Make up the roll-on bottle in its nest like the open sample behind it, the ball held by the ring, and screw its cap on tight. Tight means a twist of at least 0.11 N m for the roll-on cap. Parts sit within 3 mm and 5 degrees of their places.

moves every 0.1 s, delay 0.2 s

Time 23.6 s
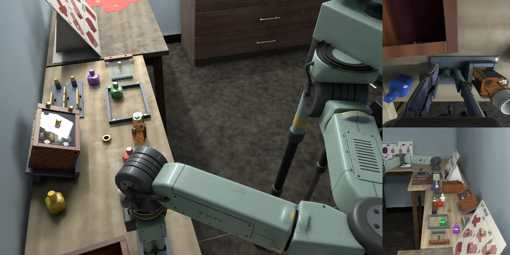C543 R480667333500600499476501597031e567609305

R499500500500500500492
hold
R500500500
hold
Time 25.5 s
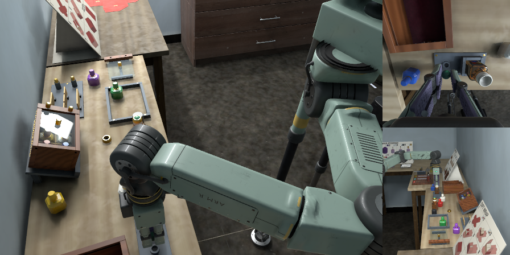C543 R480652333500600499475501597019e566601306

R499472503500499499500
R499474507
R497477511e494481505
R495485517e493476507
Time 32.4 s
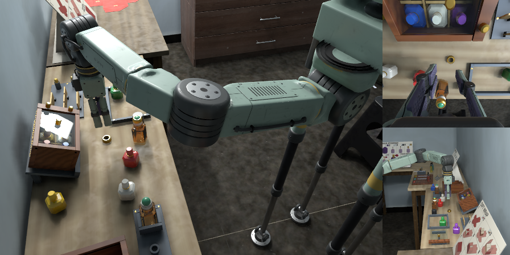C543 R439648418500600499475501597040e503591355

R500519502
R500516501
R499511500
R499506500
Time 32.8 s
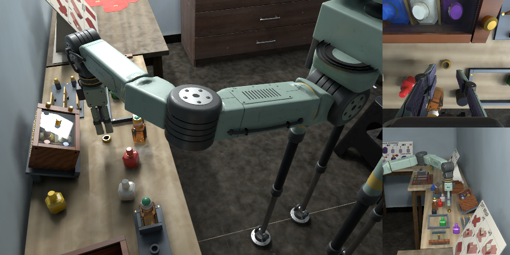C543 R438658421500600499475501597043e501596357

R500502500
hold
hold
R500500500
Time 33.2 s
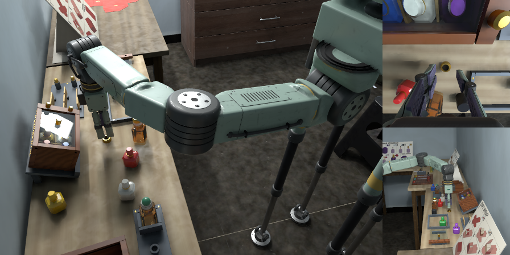C543 R437662421500600499475501597043e501597357

R500502500
R500504500500500500497
R500505499
R499505500
R499505500
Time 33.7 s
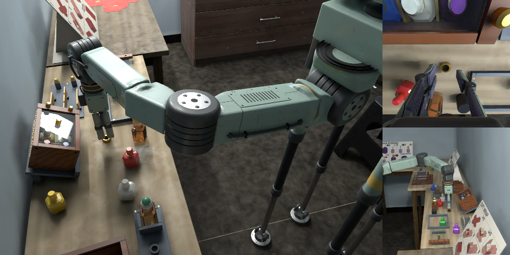C543 R437663421499600499475501597041e501598356

R500505500
R500505499
R500506499
R499506500
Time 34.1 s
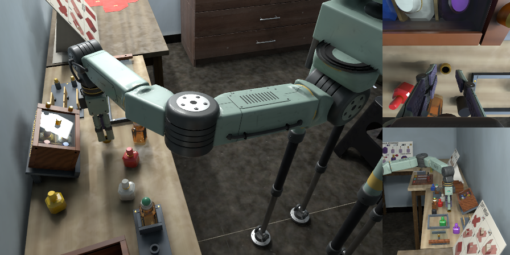C543 R437665421500600499475501597040e501599356

R499505500500500500497
R500505500
R500506499
R500506499
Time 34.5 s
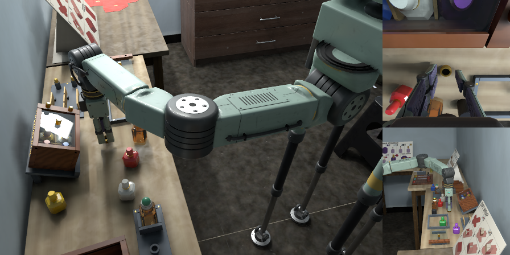C543 R437667421500600499475501597037e500600357

R500505499
R500504500
hold
hold
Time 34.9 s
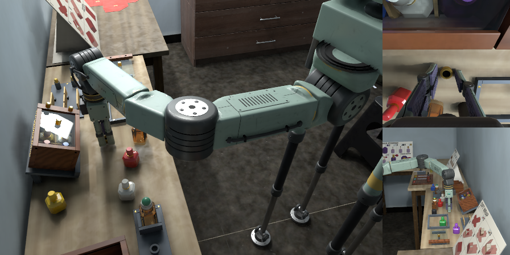C543 R437670420500600499475501597037e500601356

hold
R500500499
R499501499
R499502500
R500502501
hold
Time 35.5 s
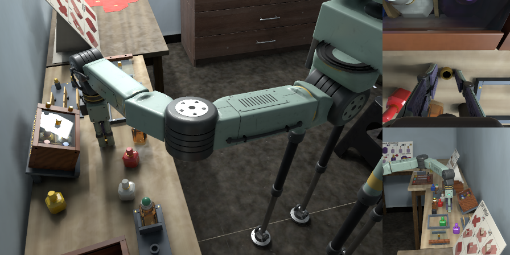C543 R437670420499600499475501597037e500602356

hold
R500500500500500500489
hold
hold
hold
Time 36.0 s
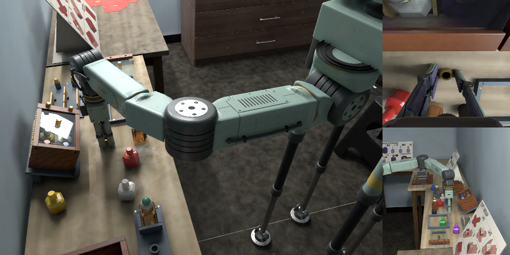C543 R437671421499600499475501597037e500602356

R500500500500500500474
hold
hold
hold
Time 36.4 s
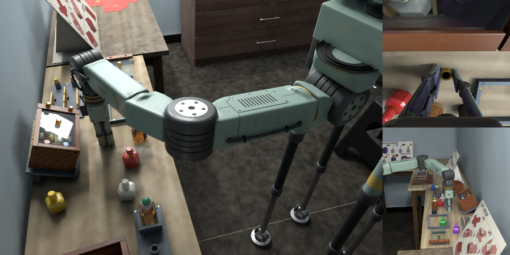C543 R437671421500600499475501597026e500602356

hold
hold
R500498500
R500496500
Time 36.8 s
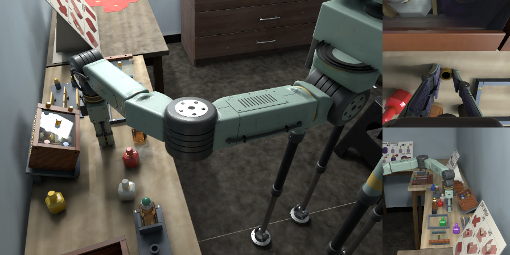C543 R437671421500600499475501597026e500602356

R500491500
R501487500
R501483499
R501479498
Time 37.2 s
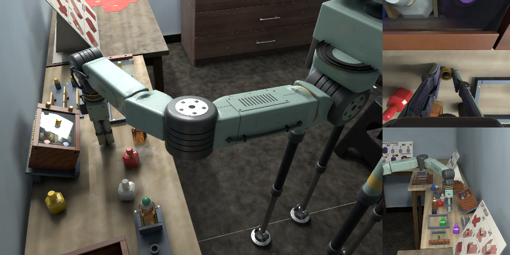C543 R437669421499600499475501597026e500601356

R501475497
R502473495
R504471492
R506469489
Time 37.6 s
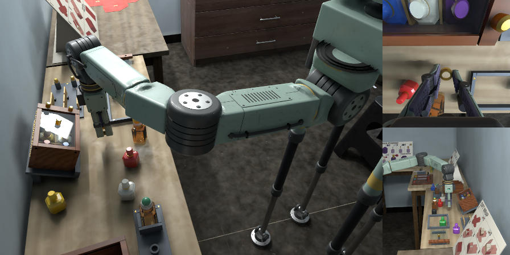C543 R437658419499600499475501597026e502595355

R509471484
R512474478500500499500
R515477472e519485478
R517481469
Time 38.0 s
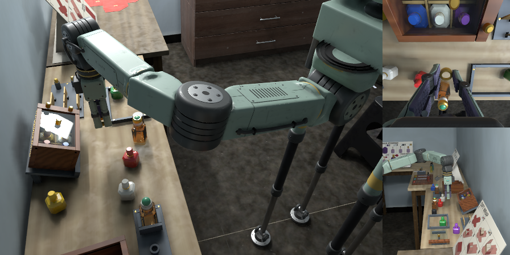C543 R440647415499600499475501597026e505590352

R519483466
R520485464
R521487464
R521489464
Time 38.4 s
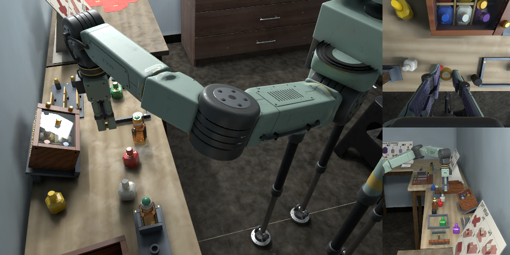C543 R447638401499600499475500597026e514584341

R520492464
R521494463
R521496463
R519497464
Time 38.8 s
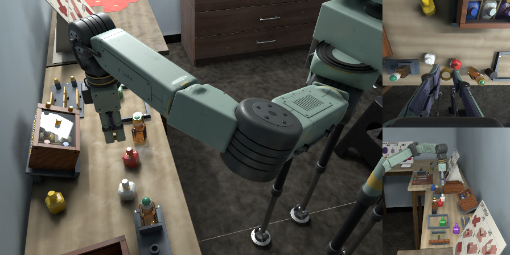C543 R456633385499600499475500597026e527582329

R519499466
R519501468
R518503469
R516505470
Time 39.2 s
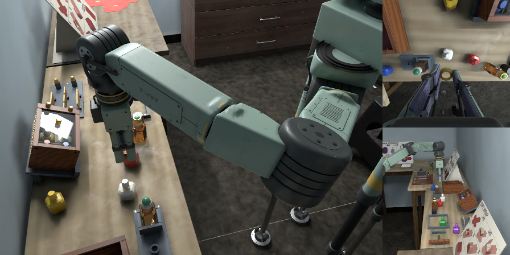C543 R465631369500600500475500597026e540583320

R514508473
R512510478
R510513482
R508516487
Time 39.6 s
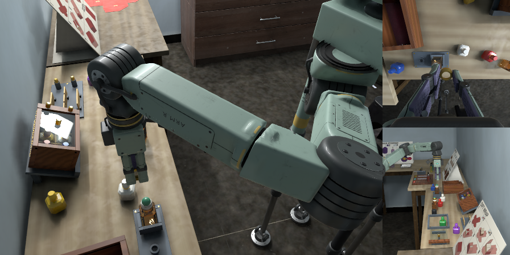C543 R472633356500600500475500597026e551586314

R505516493
R502513496e504503498
R500510499
R500506500
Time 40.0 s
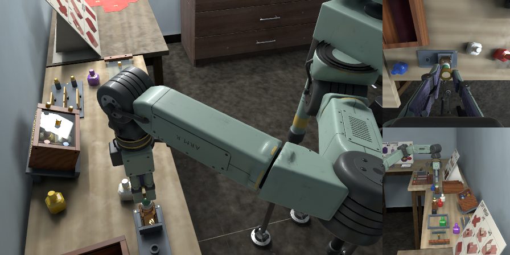C543 R475640350500600499475501597026e556590311

hold
R500501500
hold
hold
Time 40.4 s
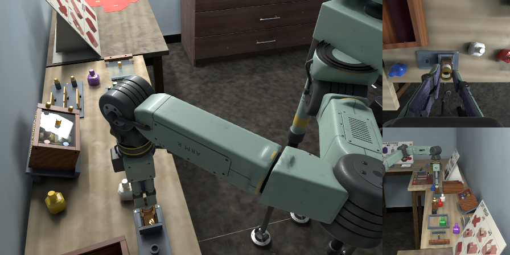C543 R476643350500600499475501597026e556590310

hold
R500501500
R500503500
R500504500
R500504500
R500504500
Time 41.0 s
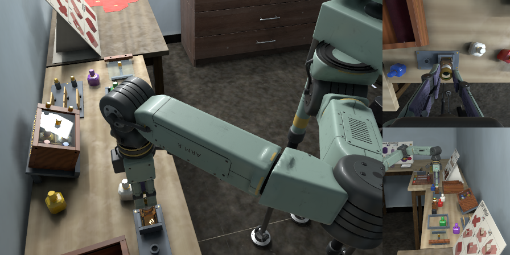C543 R476644350500600499475501597026e556591310

R500504500
hold
R500502500
hold
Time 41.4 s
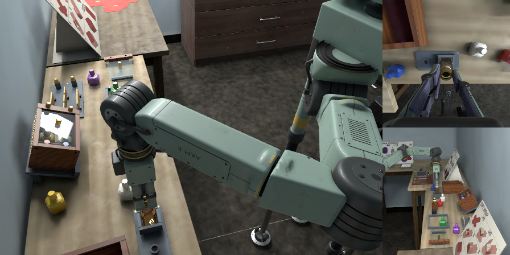C543 R475645350500600499475501597026e556591310

R500501501
R500501501
R501502500
R500502500
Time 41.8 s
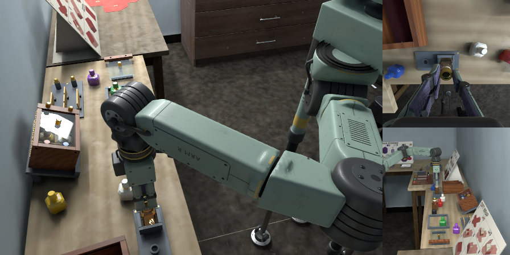C543 R475646350500600499475501597026e556592310

R500502500
hold
R500501500
R500502500
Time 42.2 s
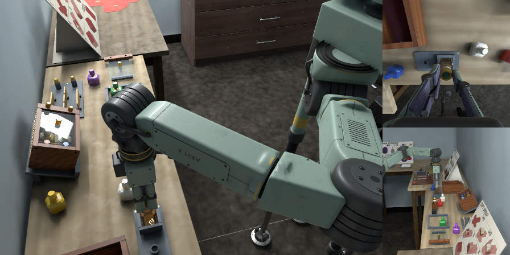C543 R476647350500600499475501597026e556592310

hold
R500502500
R500503500
hold
R500500500
hold
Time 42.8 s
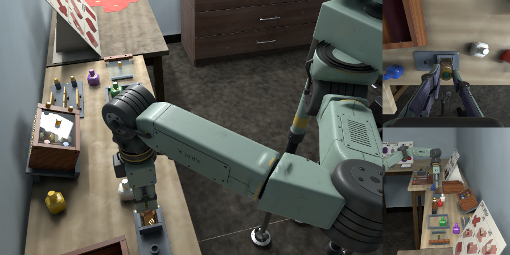C543 R476647350500600499475501597026e556593310

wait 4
R500501500
R500503501
R500505501
R500507500
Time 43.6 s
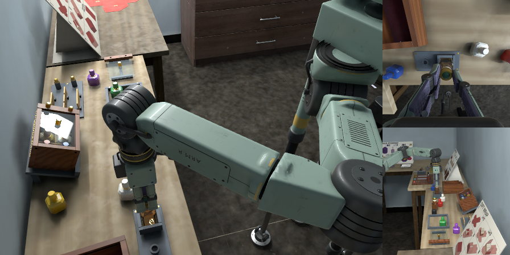C543 R476647350500600499475501597026e557593310

hold
hold
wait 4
R500502500
R500503500
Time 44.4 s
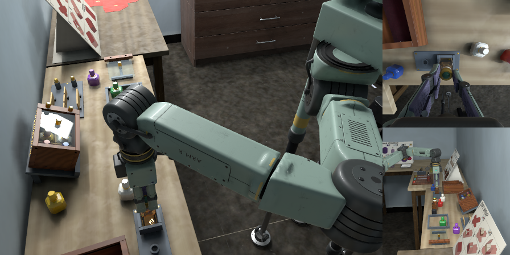C543 R476647350500600499475501597026e557593310

R500502500
R500501500
R500499500
R500498500
R500497500
R500497500
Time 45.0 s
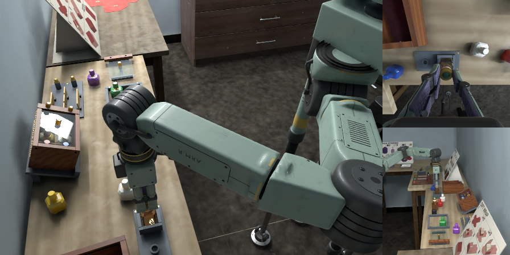C543 R476647350500600499475501597026e557592310

hold
hold
hold
hold
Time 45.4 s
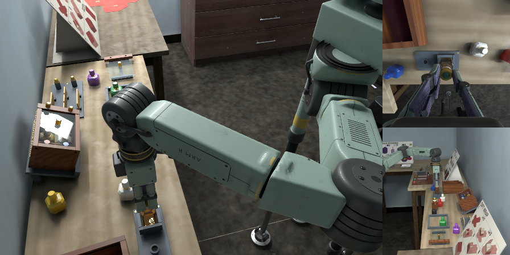C543 R476646350500600499475501597026e557592310

hold
R500501500
R500502500
R500502500
R500502500500500500514
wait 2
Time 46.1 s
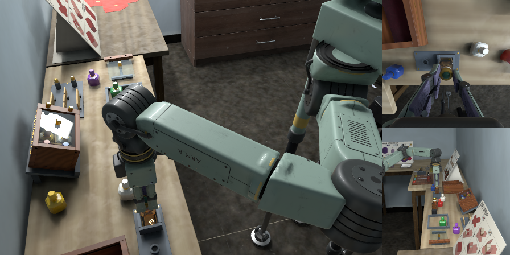C543 R476647350500600499475501597026e557592310

hold
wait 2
R500499500
R500497501
R500494501
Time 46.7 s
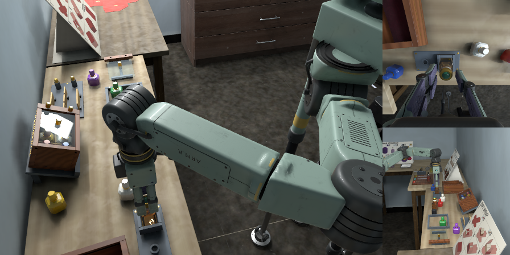C543 R476647350500600499475501597040e557593310

R500492500
R500490501
R499488502
R498486504500497500500
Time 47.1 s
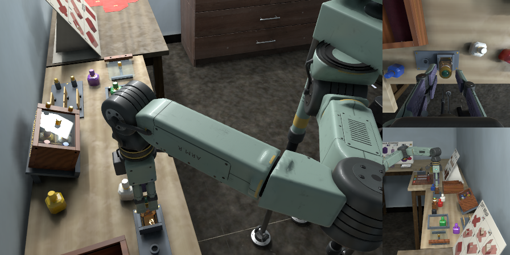C543 R476645350500600499475501597040e557591310

R498484507501493500500
R498484512500490500500
R497485516500489500503
R495487519500489500500
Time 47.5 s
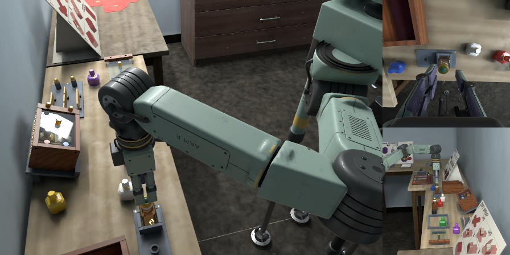C543 R475639352500600500471500596040e555588311

R494488521500488500500
R494490524500486500500
R494492526500486500500
R495493528500485500500
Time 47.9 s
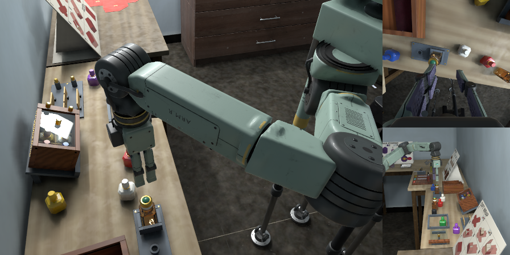C543 R473633360500600499454501589043e551583315

R495494530501484500500
R496495531501484500500e480500510
R495495531500484500500e478503510
R494495533500484500500
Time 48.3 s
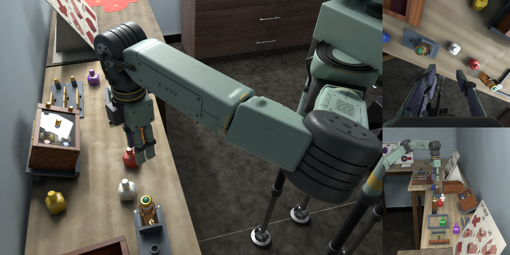C543 R471629374500600500432501574043e542578321

R494495535500483500503
R493496536500483500503e475501517
R493497534501483500500e475506516
R493498533501482500500e479498518
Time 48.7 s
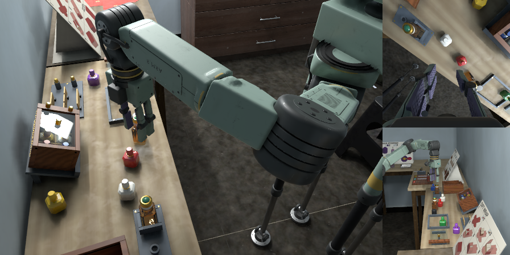C543 R469627387501600499418501557044e535576326

R493499533500483500500e481494520
R494499535500483500500e477503520
R493499535500482501500e477506520
R493501534500482501500
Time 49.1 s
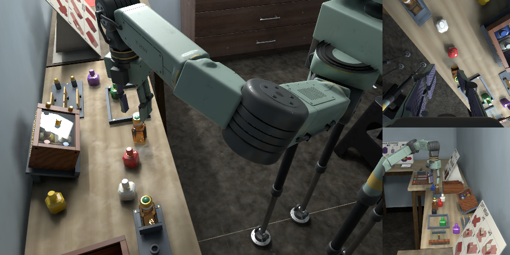C543 R466626402501600500406501533046e525576334

R493502534500483500500
R494503533500483500500e483499523
R494505533501483501503e480509522
R494508530501484500500e482510520
